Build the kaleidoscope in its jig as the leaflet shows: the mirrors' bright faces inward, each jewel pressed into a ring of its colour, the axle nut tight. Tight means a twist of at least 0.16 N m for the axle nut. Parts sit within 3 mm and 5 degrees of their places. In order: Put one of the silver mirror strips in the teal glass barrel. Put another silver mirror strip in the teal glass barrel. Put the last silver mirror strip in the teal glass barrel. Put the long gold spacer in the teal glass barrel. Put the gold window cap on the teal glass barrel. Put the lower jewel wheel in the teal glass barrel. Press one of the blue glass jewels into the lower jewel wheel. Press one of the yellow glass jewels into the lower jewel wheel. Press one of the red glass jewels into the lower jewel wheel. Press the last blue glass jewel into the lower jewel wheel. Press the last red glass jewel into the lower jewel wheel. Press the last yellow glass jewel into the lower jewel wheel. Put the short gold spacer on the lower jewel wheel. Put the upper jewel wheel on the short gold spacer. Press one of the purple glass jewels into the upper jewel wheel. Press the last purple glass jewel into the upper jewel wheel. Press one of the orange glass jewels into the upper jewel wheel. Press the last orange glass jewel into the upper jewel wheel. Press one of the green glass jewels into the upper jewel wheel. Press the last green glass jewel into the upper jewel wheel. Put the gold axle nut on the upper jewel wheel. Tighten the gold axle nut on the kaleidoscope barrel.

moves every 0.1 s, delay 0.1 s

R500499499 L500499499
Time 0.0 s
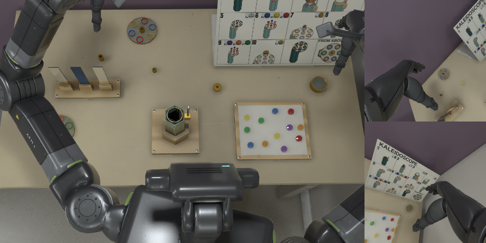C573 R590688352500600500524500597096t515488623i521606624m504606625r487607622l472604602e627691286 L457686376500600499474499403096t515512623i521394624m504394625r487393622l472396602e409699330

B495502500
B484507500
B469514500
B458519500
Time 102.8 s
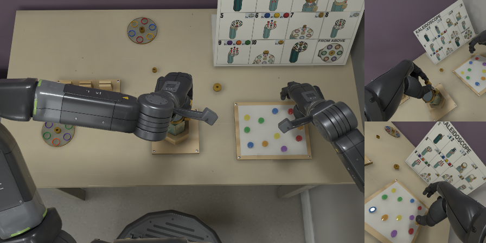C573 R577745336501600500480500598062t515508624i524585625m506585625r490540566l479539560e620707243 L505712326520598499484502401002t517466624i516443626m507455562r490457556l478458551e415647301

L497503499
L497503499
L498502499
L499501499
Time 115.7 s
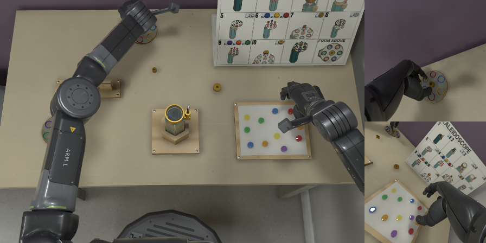C573 R577745336501600500480500598062t515508624i524585625m506585625r490540566l479539560e620707243 L469764411500600499532499405014t515473624i516433625m506457574r490459566l478461560e443698320

L499504499
L499504498
L499504498
L499503499
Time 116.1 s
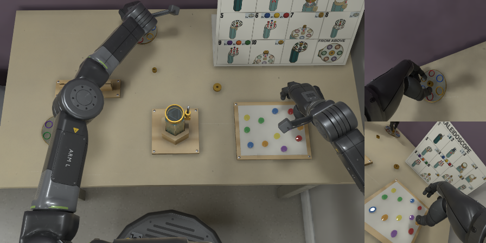C573 R577746336501600500480500598062t515508624i524585625m506585625r490540566l479539560e620706243 L469767411500600499532499405014t515473624i515432625m506457574r490459566l478461560e444699320

L500502499
hold
L499500498
L498500499
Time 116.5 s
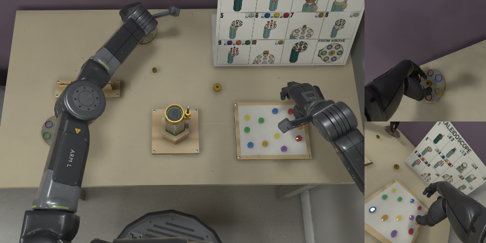C573 R577746336501600500480500598062t515508624i524585625m506585625r490540566l479539560e620706243 L469768411500600499532499405014t515473624i515432625m506457574r490459566l478461560e445700319

L499501499
hold
L499500498
L499500498
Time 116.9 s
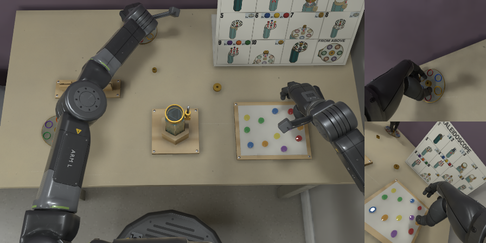C573 R577745336501600500480500598062t515508624i524585625m506585625r490540566l479539560e620706243 L469769412500600499532499405014t515473624i515432625m506457574r490459566l478461560e446701319

hold
L499501499
Lt500499500
L499499498t500494499i501505499m500500498r500500498l501500499
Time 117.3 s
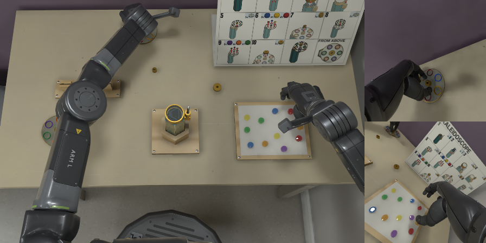C573 R577745336501600500480500598062t515508624i524585625m506585625r490540566l479539560e620706243 L469769412500600499532499405014t515473624i515432625m506457574r490459566l478461560e446701319

Lt500490498i501509498m500500497r500500497l501500497
Lm500500497
Lt501493499i501506499m500500497r500500497l501500497
Lm500500497r500500497l501499497
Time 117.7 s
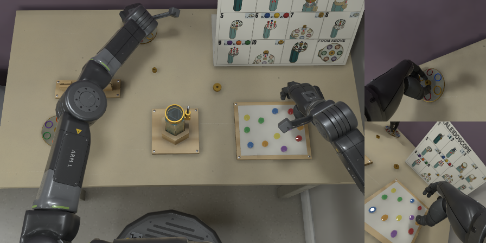C573 R577746336501600500480500598062t515508624i524585625m506585625r490540566l479539560e620706243 L469769411500600499532499405005t515467623i516438624m506457571r490459564l479461557e445701319

Lt501494499i501505499m500500497
Lt500494498i500506498m500500497r500500497l500500498
Lt501488496i501512496m500500497l500500498
Lt501486495i502514495m500500497r500499497
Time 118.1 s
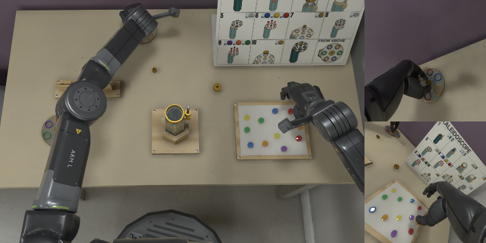C573 R577745336501600500480500598062t515508624i524585625m506585625r490540566l479539560e620706243 L469769411500600499532499405004t516466623i516438624m506457568r490459561l480460554e445701319

Lt501486495m500500497l500499498
Lt501486495m500499498r500499498
Lm500499498r500499498
Li502514495l500499499
Lm500499499
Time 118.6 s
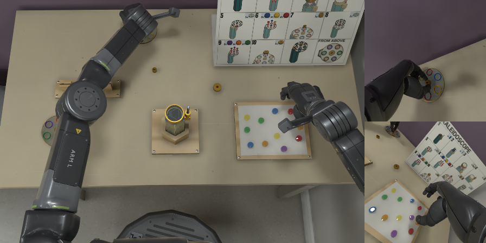C573 R577745336501600500480500598062t515508624i524585625m506585625r490540566l479539560e620706243 L469769411500600499532499405003t515465623i516439624m506456563r490458557l479459551e445701319

Lr499499499
hold
L499497498
L499494498
L499491498
L499489498
L500487498
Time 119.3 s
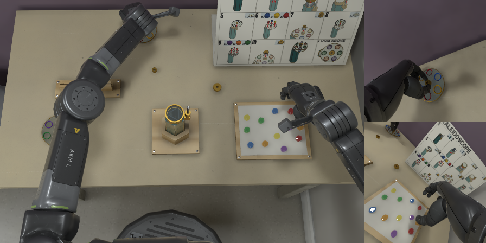C573 R577745336501600500480500598062t515508624i524585625m506585625r490540566l479539560e620706243 L469768411500600499532499405004t515465623i516439624m506455563r490457556l478459551e444699319

L499487498
L499490498
L499492498
hold
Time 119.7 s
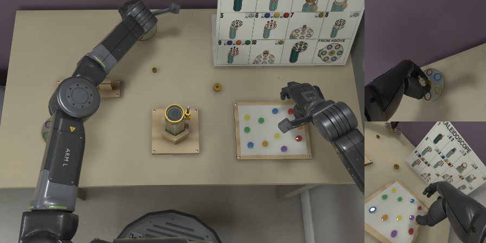C573 R577745336501600500480500598062t515508624i524585625m506585625r490540566l479539560e620706243 L469763411500600499532499405004t515465623i516439624m506455563r490457556l478459551e442696320

hold
hold
L499491497500501500500
L500482495500503500500
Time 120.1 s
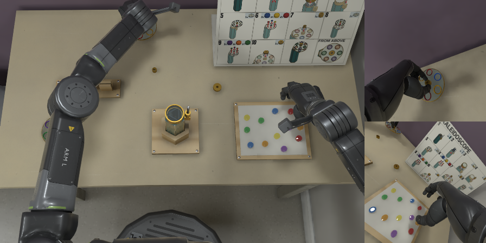C573 R577746336501600500480500598062t515508624i524585625m506585625r490540566l479539560e620706243 L469763411500600499532499405004t515465623i516439624m506455563r490457556l478459551e441695320

L500471493500505500500
L500466490500507500500
L502463488500508500500e480472498
L503465486500508499500
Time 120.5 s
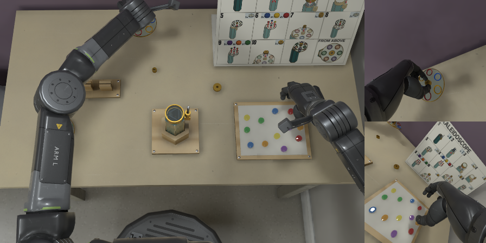C573 R577745336501600500480500598062t515508624i524585625m506585625r490540566l479539560e620706243 L470753409499600499525499403004t515465623i516439624m506455563r490457556l478459551e435688320

L506468483499509499500
L507470480499512500500
L509474476500514500500
L509476473500514500500
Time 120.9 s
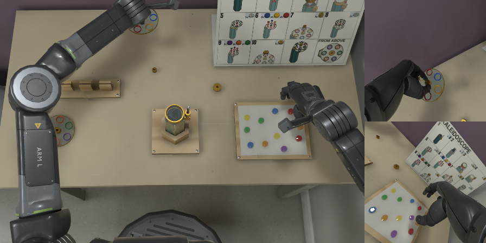C573 R577745336501600500480500598062t515508624i524585625m506585625r490540566l479539560e620707243 L472740402500600499512499401004t515465623i516439624m506455563r490457556l478459551e426677318

L510477472499513500500e482483492
L511477471499513500500
L512477471500514500500
L511479472499514500500
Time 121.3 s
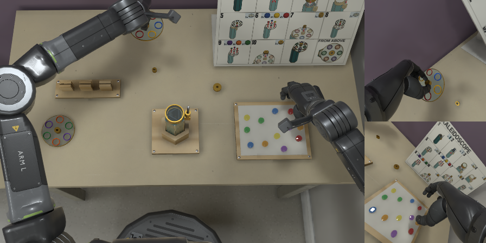C573 R577745336501600500480500598062t515508624i524585625m506585625r490540566l479539560e620706243 L477730391499600499492499400004t515465623i516439624m506455563r490457556l478459551e418670314

L511477473499513499500
L512477472499513499500e489488492
L511477472500513500500
L511477471500514500500
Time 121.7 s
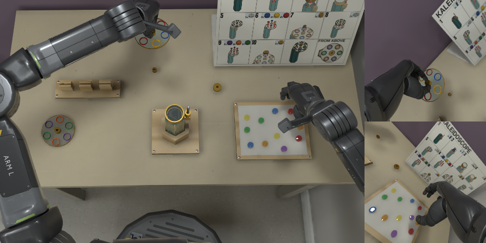C573 R577746336501600500480500598062t515508624i524585625m506585625r490540566l479539560e620707243 L482720379500600499470499404004t515465623i516439624m506455563r490457556l478459551e411664310

L511479470499514500500
L512482470499514500500
L512485470500513500500
L512488469500513500500
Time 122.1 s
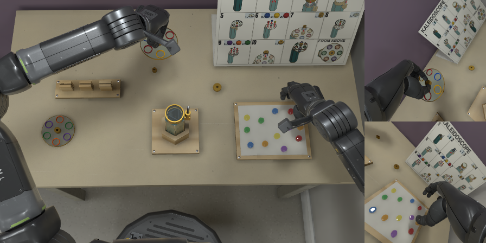C573 R577745336501600500480500598062t515508624i524585625m506585625r490540566l479539560e620706243 L487713368499600499454499411004t515465623i516439624m506455563r490457556l478459551e408662308

L513491467499513500500e496495496
L513494466499513500500
L513497466500513500500
L514500464500513499500
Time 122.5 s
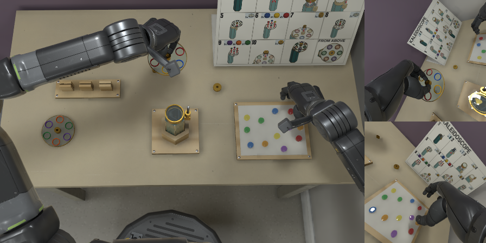C573 R577745336501600500480500598062t515508624i524585625m506585625r490540566l479539560e620706243 L493710354498600499436498423004t515465623i516439624m506455563r490457556l478459551e406660306

L514501464499513499500e500498499
L514501464499512500500
L515500464500513500500
L515500464500513500500
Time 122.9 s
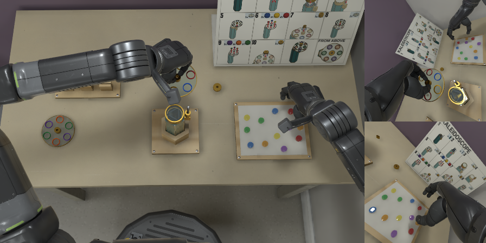C573 R577745336501600500480500598062t515508624i524585625m506585625r490540566l479539560e620706243 L499710341499600499425498434004t515465623i516439624m506455563r490457556l478459551e405660305

L512501469499511500500
L509502475499509500500
L505505485500506500500
L501507492
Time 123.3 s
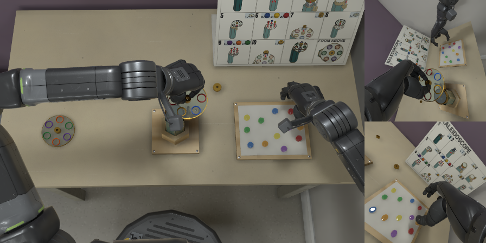C573 R577746336501600500480500598062t515508624i524585625m506585625r490540566l479539560e620706243 L505711329498600499415498447004t515465623i516439624m506455563r490457556l478459551e407660306

L499505497
hold
hold
hold
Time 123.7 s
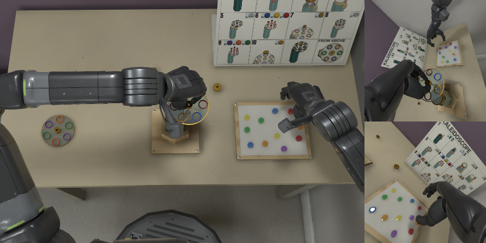C573 R577746336501600500480500598062t515508624i524585625m506585625r490540566l479539560e620706243 L505713327498600500414498449004t515465623i516439624m506455563r490457556l478459551e407661307

L500500499500501499500
L500501500500502499500
L499503500500502499500
L498503500500502499500
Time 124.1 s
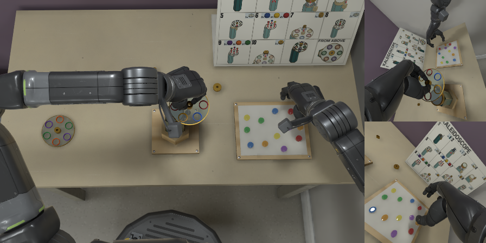C573 R577745336501600500480500598062t515508624i524585625m506585625r490540566l479539560e620706243 L505714327499600499413499451004t515465623i516439624m506455563r490457556l478459551e407661307

L498503499500502499500e498501500
L499501499
L499500499
L499501499
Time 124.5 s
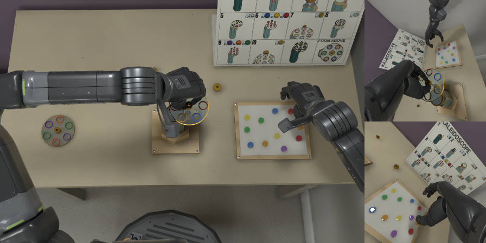C573 R577745336501600500480500598062t515508624i524585625m506585625r490540566l479539560e620706243 L505715327500600499412500453004t515465623i516439624m506455563r490457556l478459551e406662307

hold
L499500499
L499500499
L499500499
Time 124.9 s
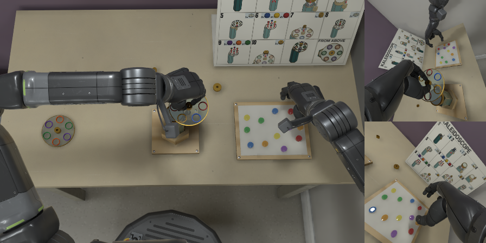C573 R577746336501600500480500598062t515508624i524585625m506585625r490540566l479539560e620706243 L505716327500600499412500452004t515465623i516439624m506455563r490457556l478459551e406662307

L499500499
L499500499
L500501500
L500502500
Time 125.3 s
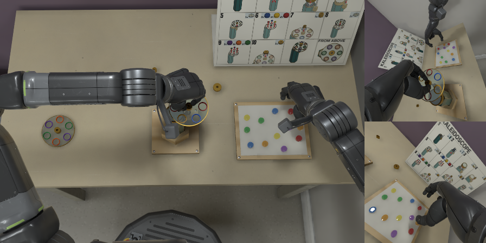C573 R577745336501600500480500598062t515508624i524585625m506585625r490540566l479539560e620706243 L505717327500600499412500452004t515465623i516439624m506455563r490457556l478459551e406662307

L499502499
L499502499
L499502499
L500503499
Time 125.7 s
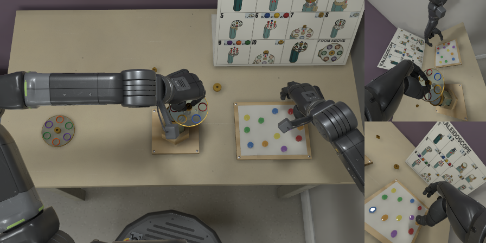C573 R577745336501600500480500598062t515508624i524585625m506585625r490540566l479539560e620706243 L505718327500600499412500452004t515465623i516439624m506455563r490457556l478459551e406663307

L500503499
L499503499
L499501499
hold
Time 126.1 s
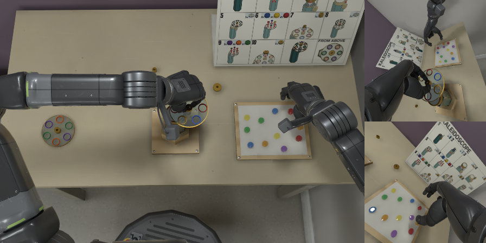C573 R577745336501600500480500598062t515508624i524585625m506585625r490540566l479539560e620706243 L505720327500600499412500452004t515465623i516439624m506455563r490457556l478459551e406664308

hold
L499500499
L499502499
L499504499
L499504499
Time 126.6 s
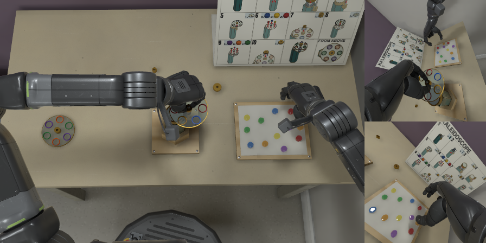C573 R577745336501600500480500598062t515508624i524585625m506585625r490540566l479539560e620706243 L505720327500600499412500452004t515465623i516439624m506455563r490457556l478459551e406664308

L499504499
L499504499
L499504499
L500504499
